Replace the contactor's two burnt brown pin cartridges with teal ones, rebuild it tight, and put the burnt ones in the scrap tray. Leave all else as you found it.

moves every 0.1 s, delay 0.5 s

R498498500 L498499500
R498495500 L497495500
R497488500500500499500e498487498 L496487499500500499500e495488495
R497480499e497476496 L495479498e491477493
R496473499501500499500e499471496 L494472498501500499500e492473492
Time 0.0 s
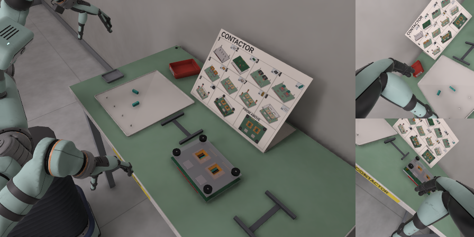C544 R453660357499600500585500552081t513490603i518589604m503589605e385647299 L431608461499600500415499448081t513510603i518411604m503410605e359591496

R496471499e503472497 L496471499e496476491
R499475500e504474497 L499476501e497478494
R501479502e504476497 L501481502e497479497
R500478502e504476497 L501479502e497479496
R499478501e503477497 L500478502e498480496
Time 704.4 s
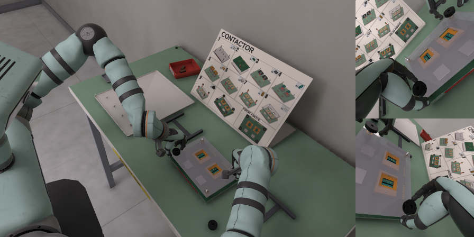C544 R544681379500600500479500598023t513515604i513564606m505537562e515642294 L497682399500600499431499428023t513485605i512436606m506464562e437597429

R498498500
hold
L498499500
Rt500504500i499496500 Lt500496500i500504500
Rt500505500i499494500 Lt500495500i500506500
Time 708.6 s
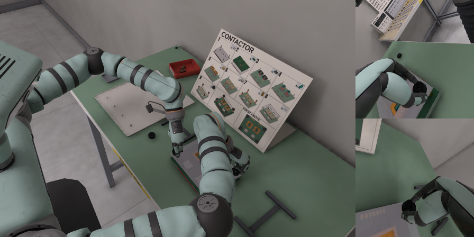C544 R543681379500600500595500469012t514523604i514556606m506538552e512625313 L496681398501600501473500596012t513477605i512444605m506462553e426627451

Rt500498500i500501500 Lt500502500i500498500
Rt500497500i500502500 Lt500502500i500497500
Rt500494500i500506499m500499504 Lt500506500i500494500m500501503
Rt499495500m500499505 Lt500505500i500496500m500501506
R499498499i499503499m500500505 Lm500501506
Rm500500505 Lt500501500m499500505
Rm500500505 Lm499500504
hold
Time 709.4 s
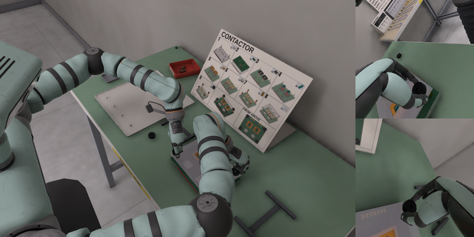C544 R543681379500600500595500469016t514520604i513559606m506538552e512625313 L496682398500600501473500596017t513481605i512441605m506462553e427628451

R499498499500495500500 L499498500500495500500
R499499499500485500500 L499498500500485500500
R499499499500474500500m500499501 L499498500500474500500
R499498499500465500500 L499499499500465500500e490474505
R499498499501460500500e505510467 L499499499501460500500e493463499
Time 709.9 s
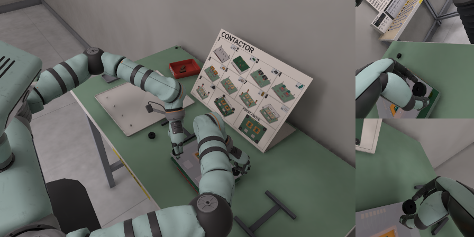C544 R543681379500600500595500469022t513515604i512564605m506537560e512625313 L496682398500600501473500596023t513485605i512437606m505464561e427628451

R499498498501459500500 L499498499501459500500
R499497498501459500500 L499497499500459499500
R499499499500459500500 L498499499500460500500
R500499499500459500500 L499499500500460500500
R500499499501458501500 L500499500500458499500
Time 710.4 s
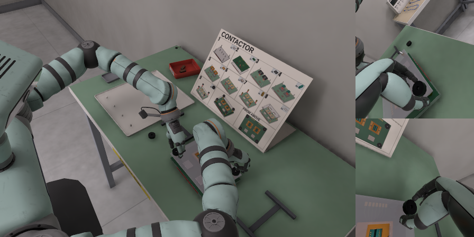C544 R543681379500600499600500505022t513515604i512564605m506536562e515628304 L497682399500600501440499580023t513485605i512436606m505464562e422620453

R500498500501458501500 L500498500501457499500
R500498500501458500500 L500498500501457500500e524488470
R499498499500457500500 L500498499501457500500
R499498499500457500500 L499498499501457500500
R499498500500457501500 L499498500501457500500
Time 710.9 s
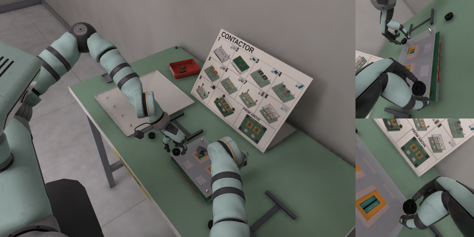C544 R543681379500600499560501580022t513515604i512564605m506536562e515633287 L496682399499600500400499507023t513485605i512436606m505464562e426604446

R499498501500458500500 L499498501502457501500
R498498501500461500500 L498498500501461501500
R497499501500470500500 L498498499501470501500
R497498501499481499500 L498498499501480501500
R498498500499491499500
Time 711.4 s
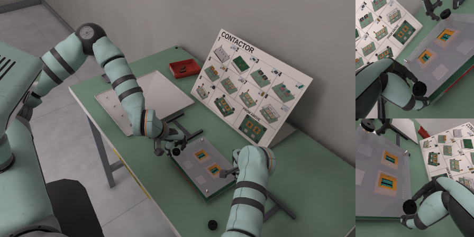C544 R544681379500600499491501600022t513515604i512564605m506536562e515639291 L497681399500600499422499438023t513485605i512436606m505464562e435598432

R498498499
L498499500500500500500
hold
hold
Rt499504500i500497500 Lt500495500i500505500
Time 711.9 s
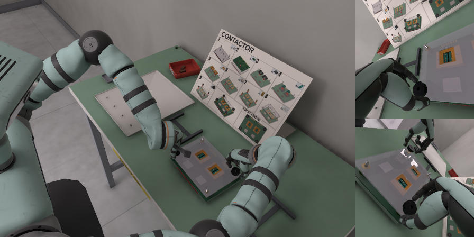C544 R544681380500600500434500575022t513515604i512564605m506536562e513640309 L497681399499600499475499403023t513485605i512436606m505464562e443594414

Rt499505500i500496500 Lt500494500i500506500
Rt500505500 Li500506500
Rt500504500i500496500 Lt500495500i500506500
Rt500504500i500496500 L499498500t500495500i500501500
Rt500504500 Lt500498499i500504499
Rt500500499i501500500 Lt500494498i501509498m500500499
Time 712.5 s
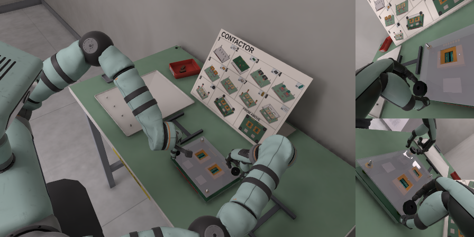C544 R544681379500600500433500574021t513516604i512563605m506536562e513640309 L496681399499600500475499403021t513484605i512437606m505464562e443594414

Rt500505499i501495499m500500499 Lt501489497i502514496m500500497
Rt501510498i502490498m500500497 Lt501486496i502516495
Rt501513497i501487497 Li502515496m500500497
R498498500500504500500m500500497 L499498500500503500500m500500497
R498498500500513500500t501513497i502487497m500500497 L499498500500513500500
R498498500500524500500i502488497 L499499500500524500500t502491498i502511497m500500497
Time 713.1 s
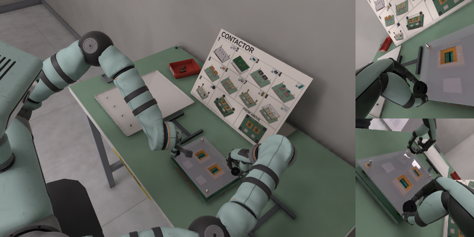C544 R544681379500600500433500574014t513521604i513560605m506536562e513640309 L497681399499600500475499403013t512479604i512442606m505464561e443594414

R498498499500534500500m500500497 L498499500500533500500t502490498
R499498499500540500500t502513496e503495465 L498498500499540500500t500494499i501507499m500500498
R499498500501542499500e502489470 L498499500499542500500m500499498
R499498500501542499500m500500498 L498499500499542499500t499493498i502509498
R499498500501543500500 L499499500499542499500t499491498i502511497
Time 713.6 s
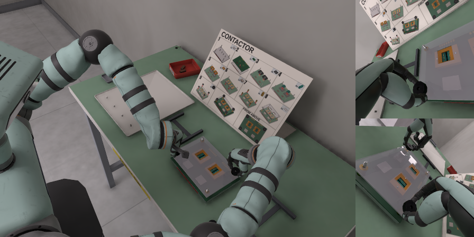C544 R544681379500600499444501583011t512523604i513557605m506536558e514640306 L497681399499600500462499408012t513478604i512443605m505464557e442594416

R499498500501543500500 L499499500499543500500t499490497i502513496m500499499
R499498500501542500500t503512497m500501499 L499499500499543500500t500489497i502513496e480512525
R499498500500542500500 L498499500499542500500t500487497i502514496
R500498500500541500500 L498499500499540500500
R499498500501540500500 L499499500499539500500e494513510
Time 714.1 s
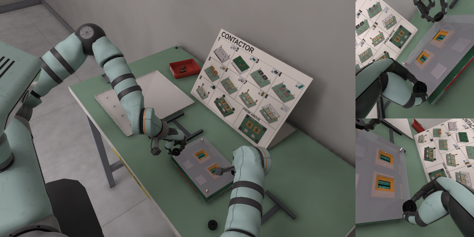C544 R544681379500600499518501598010t512524604i513557605m506536555e515636289 L497681399499600501408499460012t514477604i513443606m505463554e433600437

R499498500500541500500 L499499500500540500500t500489497e496533514
R499499500500542500500 L499499500499542500500
R499499500500543499500 L499499500498543500500
R499499500500541500500 L499499499498541500500
R499499500499532500500 L499499498499532500500
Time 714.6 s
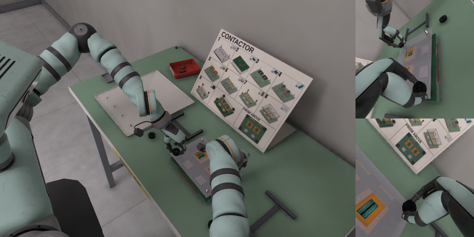C544 R544681379499600500583501556011t513523604i513557605m506537553e515629291 L497681399499600502407499538012t514476604i512443605m505462553e423605449

R499499500499521500500 L499499498499521501500t498488497
R498499499500511500500 L499499498499511501500
Lt498492498i502510498
L499499499t498495499i501507499
Lm500501501
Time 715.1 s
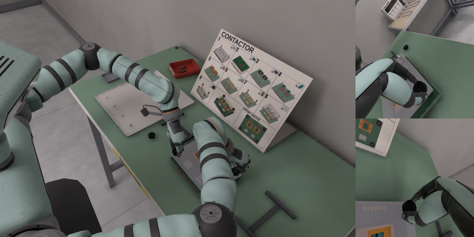C544 R543681379500600501598500482011t513523604i513557605m506537553e513624308 L497681399501600501460500592012t514477604i512443605m505462553e424624453

Rt502509498i501492498m500500499 Lt499496499i501505499
Rt500503500i500498500m500500499 Lt500499500i500502500m500499500
Rt500499500i500501500m500500501 Lt501500500i500499500m500499499
Rt500498500i500501500m500500501 Lt500501500i500499500
Rt500498500i500501500 Lt500502500i500498500
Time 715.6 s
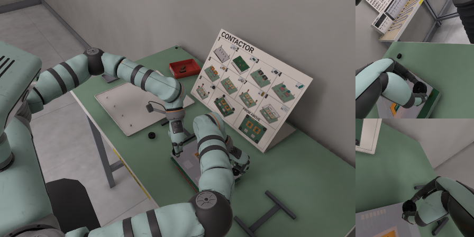C544 R543682379500600500595500469011t513523604i513557605m506537553e512623313 L497681398500600500473500596013t513478605i512444606m505462553e427628451

Rt500497500i500502500 Lt500502500i500498500
Rt500494500i500505500m500500502 Lt500506500i500494500m500501502
Rm500499505 Lm500501505
Ri499502500m500499506 Lt500504500
Rm500500505 Li501499500m500500505
Rm500500504 Lm500500505
hold
R499498499500498500500 L499498499500498500500m500500503
R499498499500489500500 L499498499501489500500
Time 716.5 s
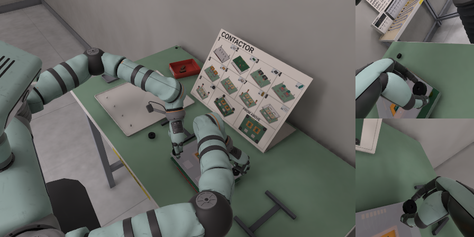C544 R543682379500600500595500469021t513516605i513563605m506537557e512623313 L497682398500600500473500596022t513484605i512436606m505463556e427628451

R499498499500479500500 L498499499501478500500e491487506
R499498499500468500500 L498498500500468500500e489477507
R499498498500461500500 L499498500500461500500
R499499498500459500500e504510466 L499499499501459499500
R499498498500459500500e502507469 L499498499500459499500e502458486
